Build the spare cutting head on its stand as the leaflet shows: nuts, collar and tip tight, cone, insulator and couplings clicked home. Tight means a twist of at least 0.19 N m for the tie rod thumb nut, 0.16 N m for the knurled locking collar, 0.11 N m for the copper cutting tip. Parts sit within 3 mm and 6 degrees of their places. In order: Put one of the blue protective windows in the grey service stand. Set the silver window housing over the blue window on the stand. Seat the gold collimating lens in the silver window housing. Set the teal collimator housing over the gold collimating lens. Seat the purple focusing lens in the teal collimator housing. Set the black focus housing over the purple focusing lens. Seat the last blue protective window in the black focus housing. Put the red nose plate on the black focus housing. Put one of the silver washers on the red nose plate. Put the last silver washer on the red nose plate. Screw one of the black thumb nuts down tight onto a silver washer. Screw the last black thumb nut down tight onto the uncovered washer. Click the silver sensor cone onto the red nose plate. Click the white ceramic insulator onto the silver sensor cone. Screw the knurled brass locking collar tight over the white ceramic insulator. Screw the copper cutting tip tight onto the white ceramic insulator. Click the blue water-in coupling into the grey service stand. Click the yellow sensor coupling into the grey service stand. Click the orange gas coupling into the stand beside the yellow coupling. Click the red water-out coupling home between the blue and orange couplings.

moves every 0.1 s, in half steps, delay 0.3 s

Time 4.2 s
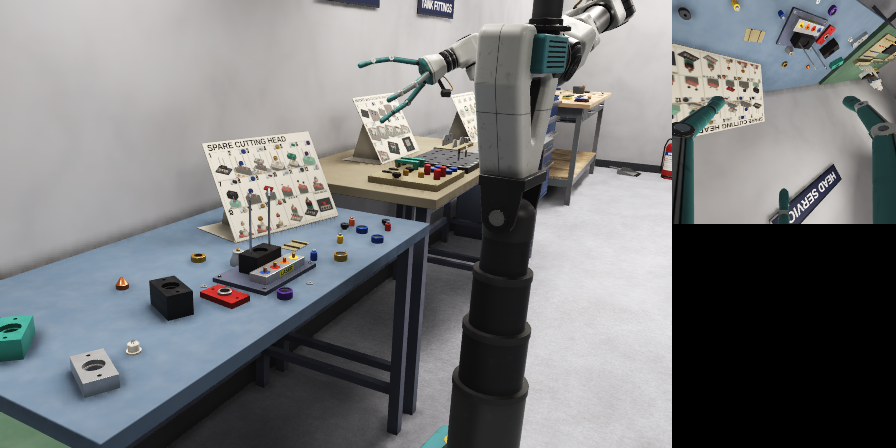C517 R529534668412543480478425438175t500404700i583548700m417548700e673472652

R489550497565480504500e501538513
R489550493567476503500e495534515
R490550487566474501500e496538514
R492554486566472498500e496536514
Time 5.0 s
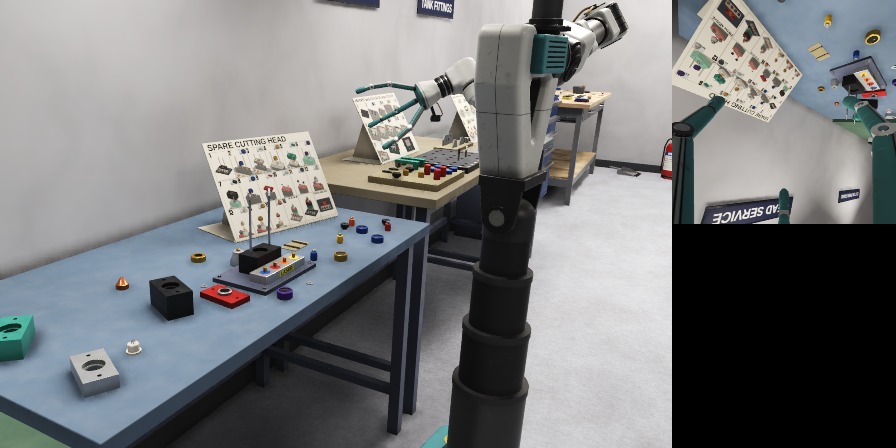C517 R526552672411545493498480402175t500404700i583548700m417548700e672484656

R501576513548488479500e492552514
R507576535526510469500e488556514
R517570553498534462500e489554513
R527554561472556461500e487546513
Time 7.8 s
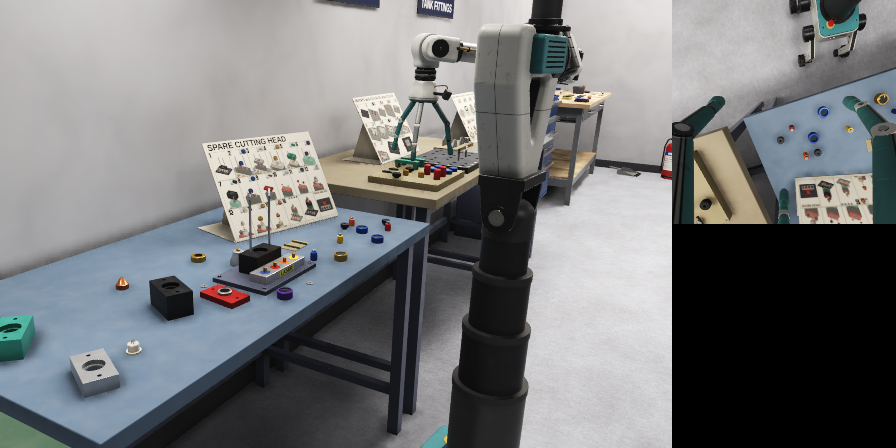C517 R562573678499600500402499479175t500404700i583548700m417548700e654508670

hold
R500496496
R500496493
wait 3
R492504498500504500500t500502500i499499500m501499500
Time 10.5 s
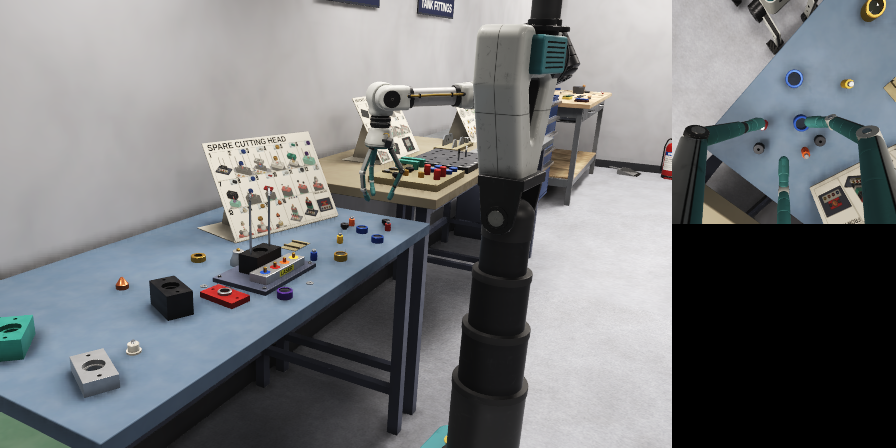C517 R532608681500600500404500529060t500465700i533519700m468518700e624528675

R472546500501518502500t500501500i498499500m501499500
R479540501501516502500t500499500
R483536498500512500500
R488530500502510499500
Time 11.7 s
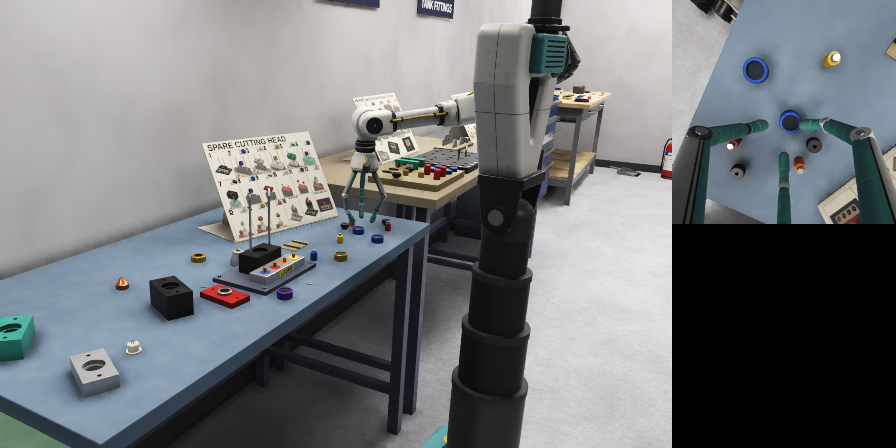C517 R523625683499600500413500549050t500468699i527515700m473516700e613537672

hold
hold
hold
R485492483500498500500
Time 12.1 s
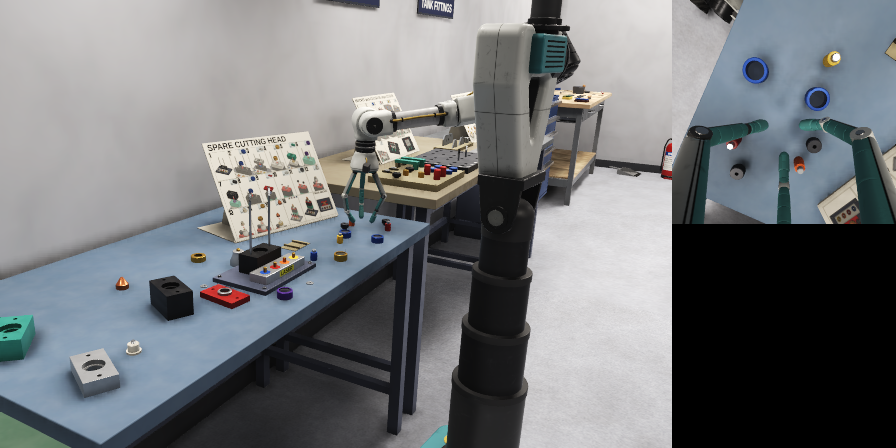C517 R523625682499600500413499549050t500468699i527515700m473516700e613537672

R466488466500494500500
R445482446502490499500
R431482434502486499500
R428486429502484499500
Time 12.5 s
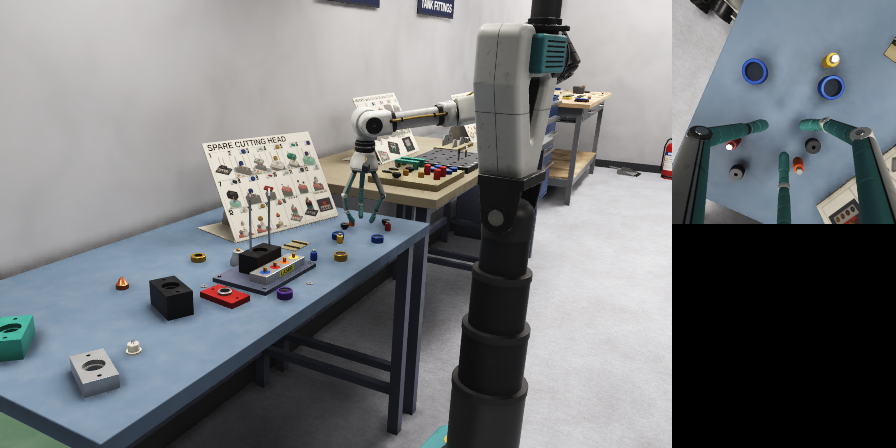C517 R522625682499600500412499548050t500468699i527515700m473516700e613537672

R433496433500486500500
R444508445500488500500
R461516461500492500500
R477514476500494500500
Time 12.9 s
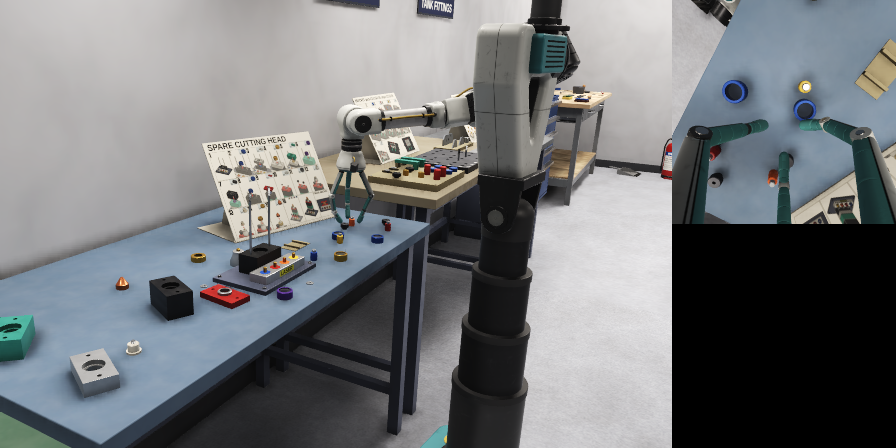C517 R511623672500600501409500541050t500468699i527515700m473516700e604539671

hold
hold
hold
R501498497
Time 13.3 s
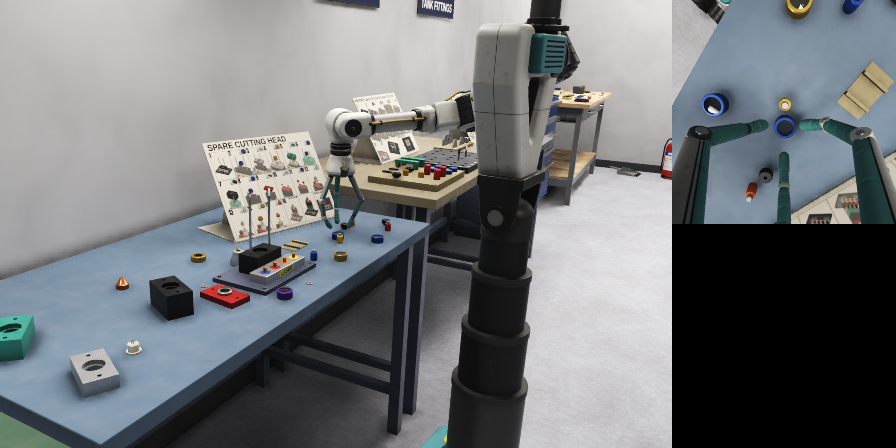C517 R505625666500600500407500537050t500468699i527515700m473516700e596542669

hold
R501508497
R501524497
R501536497
R501540497
R500532496
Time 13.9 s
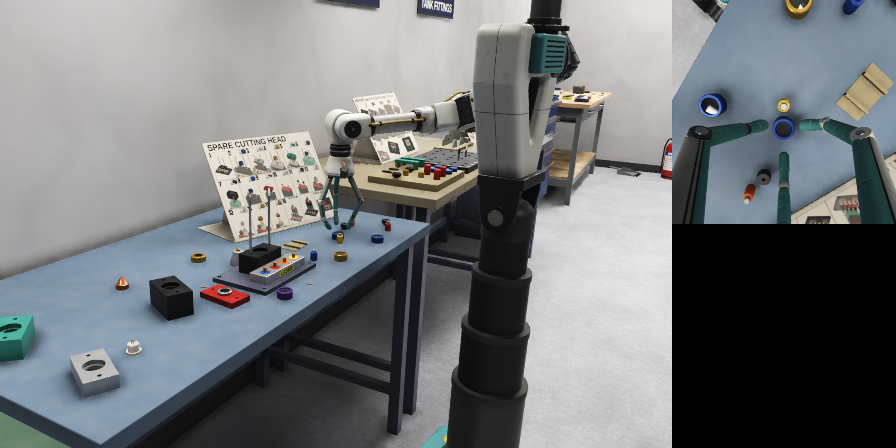C517 R504626666500600500407500537050t500468699i527515700m473516700e596542668

hold
hold
R501500497
Rt500505500i495497500m505497500
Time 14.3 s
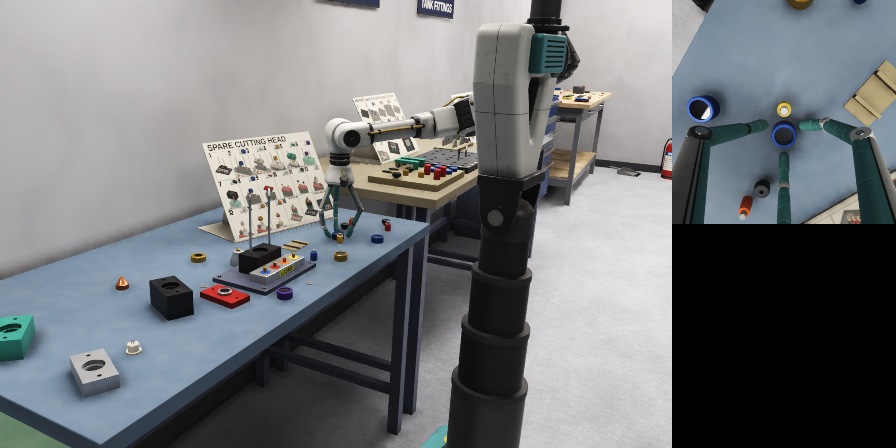C517 R505632666500600500407500537050t500468699i527515700m473516700e595545667

hold
Rt500505500i495497500m505497500
Rt500505500i495497500m505497500
Rt500505500i495497500m505497500
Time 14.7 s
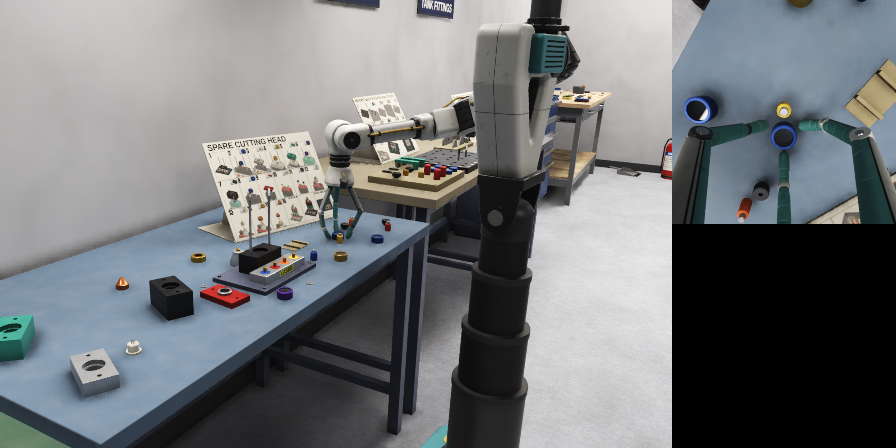C517 R505633666500600500407500537044t500471699i525514700m475514700e595545667

Rt500505500i495497500m505497500
Rt500502500i496498499m503498499
Rt500507497i490494496m510494496
Rt500512496i484491494m516491494
Rt500514495i482490493m519490493
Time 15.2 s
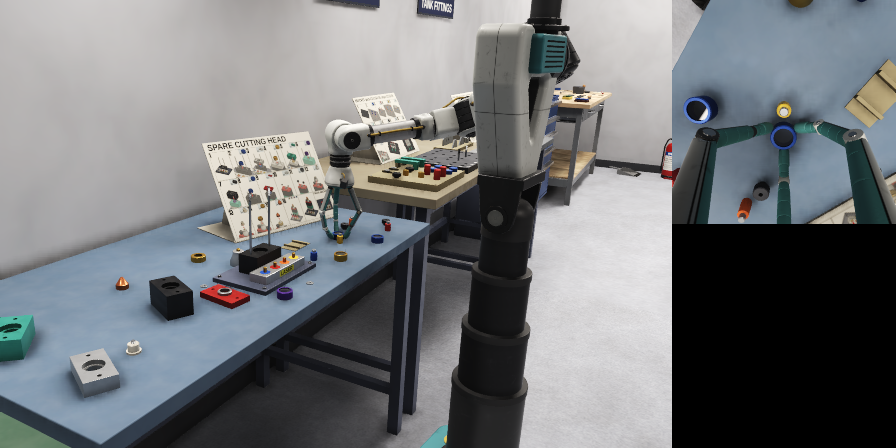C517 R505633666500600500407500537033t500477700i520511700m480511700e595545667

hold
hold
R497474495t500512497e495484508
R490448492500502500500i482490493
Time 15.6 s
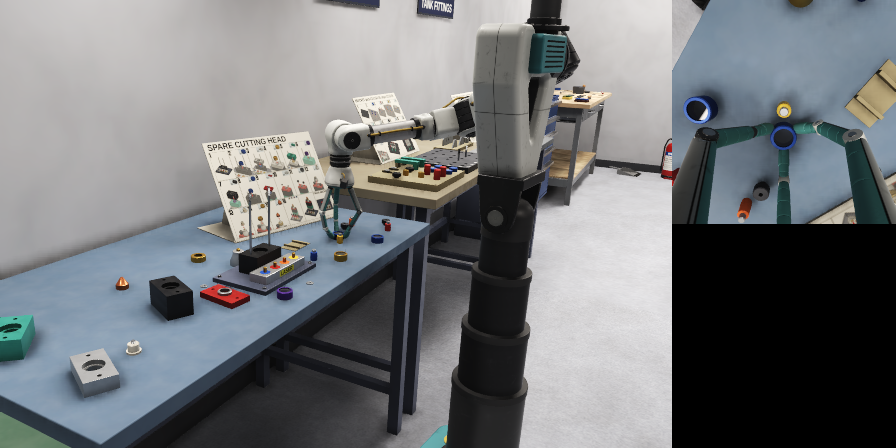C517 R505633666500600500407500537031t500478699i518510699m481511699e595545667

R476418479
R464404463500504500500
R451396441500504500500
R445396426500506500500
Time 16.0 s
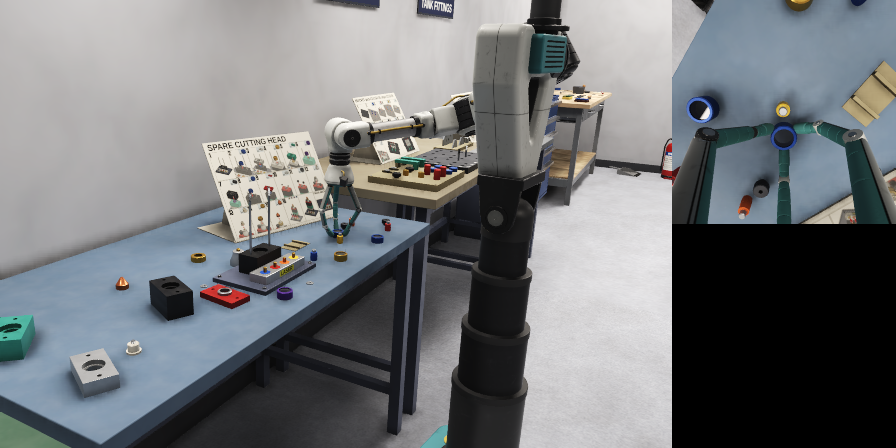C517 R504630665500600500407500537030t500478698i518511699m481511699e595543668

R439398413
R438402407499506498500
R438408402e418472479
R437410400500506500500
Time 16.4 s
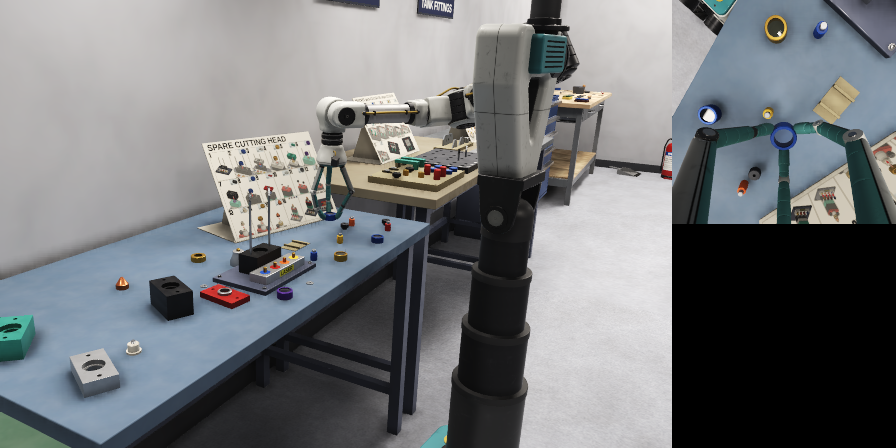C517 R497615658500600500408499539030t500478698i518510699m481511699e589539668

R436414399500506500500
R436414396500506500500
R436416396e409452463
R435418394500504500500e410436462
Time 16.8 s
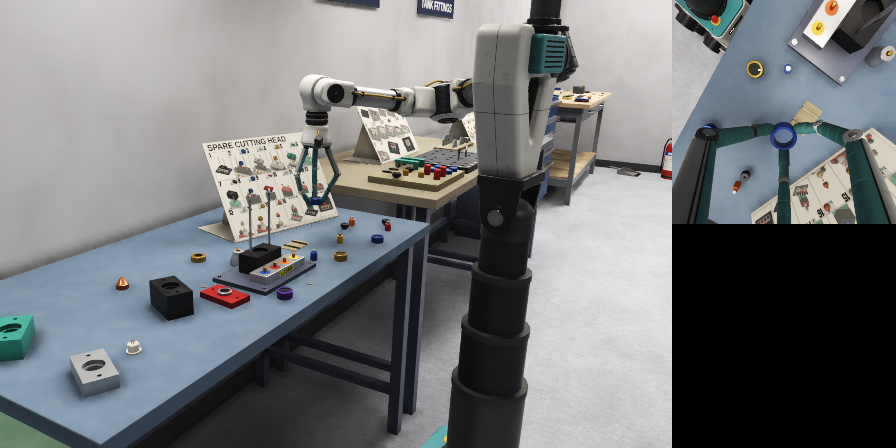C517 R487600643500600500409500542030t500478698i518510699m481511699e576535665

R434422392500506500500e409432456
R433428391500506500500e411424451
R431438387500506500500e411436439
R430452386e414448430
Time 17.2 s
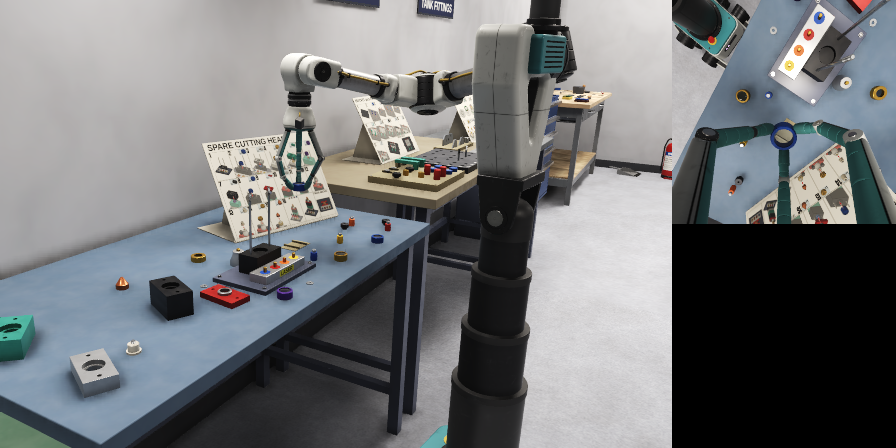C517 R476586627500600500410500544030t500478698i518510699m481511699e561528659

R435474390500504500500
R442496402499504503500
R455520424499504503500
R471542450
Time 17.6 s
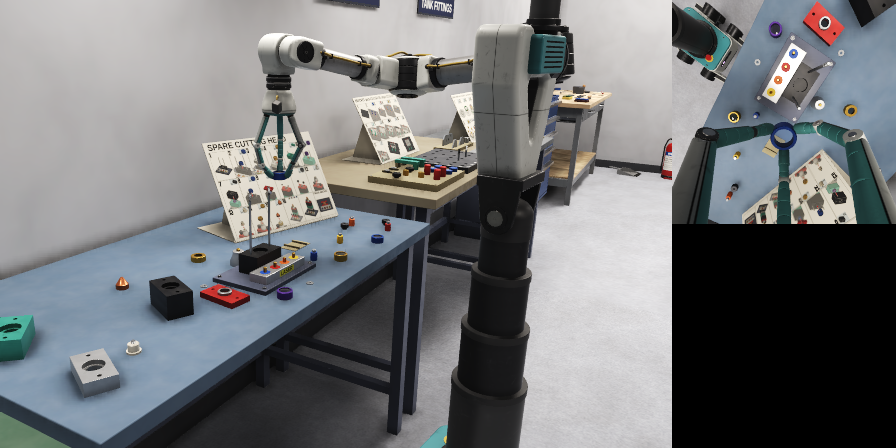C517 R465576609501600500412500547030t500478698i518510699m481511699e546518649

R485572471
R494600485
R499620494e505558488
R501628497
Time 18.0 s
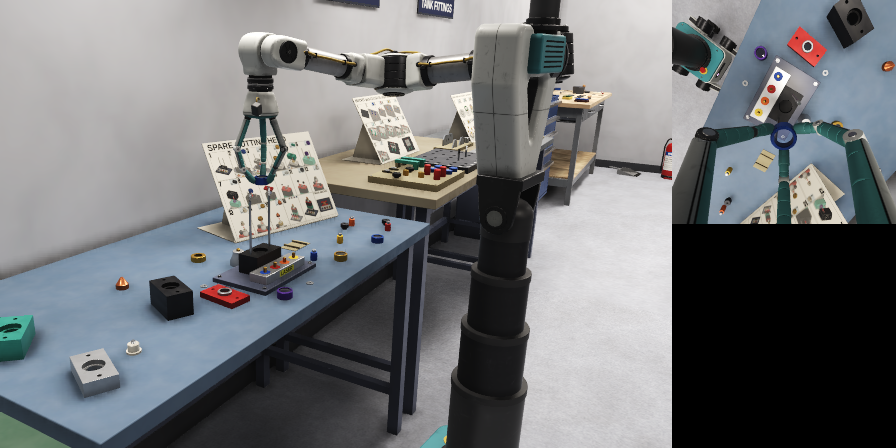C517 R457578596500600500413500549030t500478698i518510699m481511699e537518639

R501622497
R502608496
R501588497e508554482
R501568497
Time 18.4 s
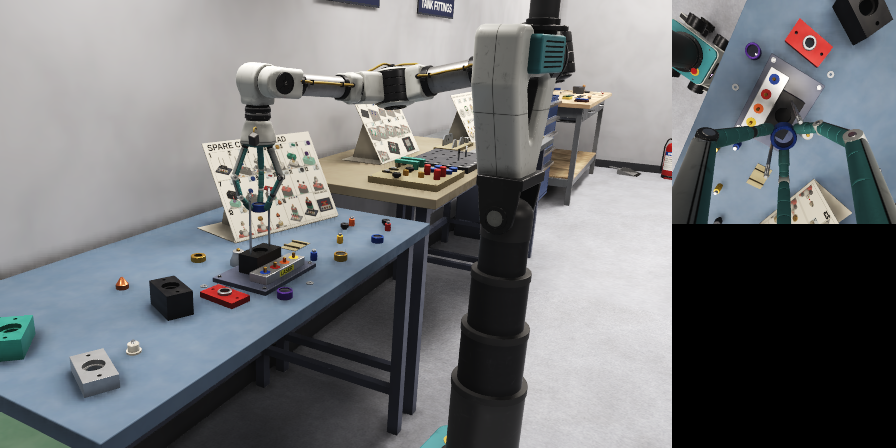C517 R456596595500600500413500549030t500478698i518510699m481511699e538526637

R501542497
hold
hold
hold
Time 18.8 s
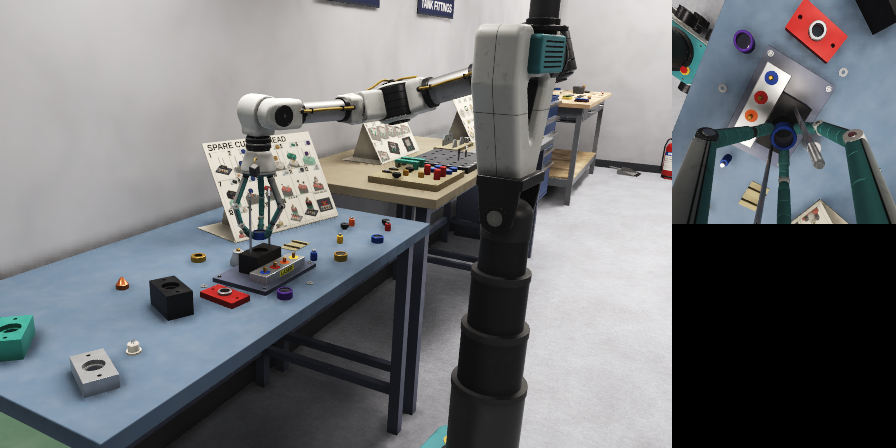C517 R456612594500600500413500549030t500478698i518510699m481511699e539535634

hold
R502504496
R502510496502500499500
R503516498
R501516497
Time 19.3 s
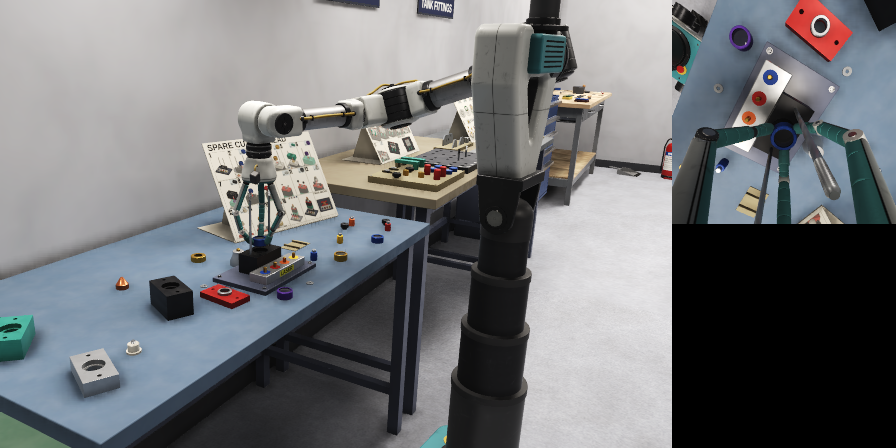C517 R456615594500600500413500549030t500478698i518510699m481511699e540537634

R501516497
R501516497
hold
hold
